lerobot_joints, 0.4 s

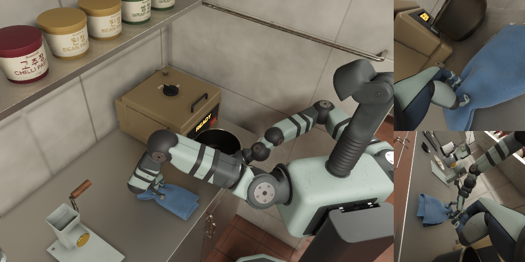R joints 89 -8 81 106 26 28 -88, 284 276 143, 18 35 -92, -6 93 35, 0, tips 18 37 68, 14 40 105, 5 37 63, -8 34 56. L joints 142 56 -47 100 -40 -18 -86, 338 490 24, 0 -1 -100, -85 52 0, 19, tips 13 -26 104, 18 -57 105, 3 -58 105, -10 -54 102. Torso joints 773. Camera -389 519 1086, 69 -17 -71, -19 -98 5
{"right_j1.pos": 89.4, "right_j2.pos": -7.7, "right_j3.pos": 81.1, "right_j4.pos": 106.4, "right_j5.pos": 25.9, "right_j6.pos": 27.9, "right_j7.pos": -88.3, "right_grip.pos": 0, "right_thumb_x.pos": 17.6, "right_thumb_y.pos": 37.4, "right_thumb_z.pos": 67.7, "right_index_x.pos": 14.4, "right_index_y.pos": 40.3, "right_index_z.pos": 104.6, "right_middle_x.pos": 4.9, "right_middle_y.pos": 37.0, "right_middle_z.pos": 62.9, "right_ring_x.pos": -8.5, "right_ring_y.pos": 33.9, "right_ring_z.pos": 55.8, "left_j1.pos": 141.6, "left_j2.pos": 55.6, "left_j3.pos": -46.8, "left_j4.pos": 99.7, "left_j5.pos": -39.6, "left_j6.pos": -18.5, "left_j7.pos": -86.3, "left_grip.pos": 24, "left_thumb_x.pos": 13.1, "left_thumb_y.pos": -25.8, "left_thumb_z.pos": 103.6, "left_index_x.pos": 17.7, "left_index_y.pos": -57.2, "left_index_z.pos": 104.9, "left_middle_x.pos": 3.4, "left_middle_y.pos": -57.7, "left_middle_z.pos": 104.5, "left_ring_x.pos": -10.2, "left_ring_y.pos": -54.3, "left_ring_z.pos": 102.1, "t1.pos": 773.0}

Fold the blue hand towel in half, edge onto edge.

{"right_j1.pos": 80.2, "right_j2.pos": -13.6, "right_j3.pos": 70.2, "right_j4.pos": 101.7, "right_j5.pos": 7.4, "right_j6.pos": 35.6, "right_j7.pos": -102.9, "right_grip.pos": 0, "right_thumb_x.pos": 17.5, "right_thumb_y.pos": 37.6, "right_thumb_z.pos": 68.1, "right_index_x.pos": 14.2, "right_index_y.pos": 39.9, "right_index_z.pos": 104.4, "right_middle_x.pos": 4.8, "right_middle_y.pos": 36.6, "right_middle_z.pos": 63.4, "right_ring_x.pos": -8.2, "right_ring_y.pos": 33.6, "right_ring_z.pos": 56.4, "left_j1.pos": 141.2, "left_j2.pos": 55.9, "left_j3.pos": -46.3, "left_j4.pos": 99.4, "left_j5.pos": -39.4, "left_j6.pos": -18.4, "left_j7.pos": -86.4, "left_grip.pos": 25, "left_thumb_x.pos": 13.2, "left_thumb_y.pos": -24.5, "left_thumb_z.pos": 104.4, "left_index_x.pos": 18.1, "left_index_y.pos": -57.5, "left_index_z.pos": 105.0, "left_middle_x.pos": 3.4, "left_middle_y.pos": -57.8, "left_middle_z.pos": 105.4, "left_ring_x.pos": -10.2, "left_ring_y.pos": -52.2, "left_ring_z.pos": 102.1, "t1.pos": 774.1}
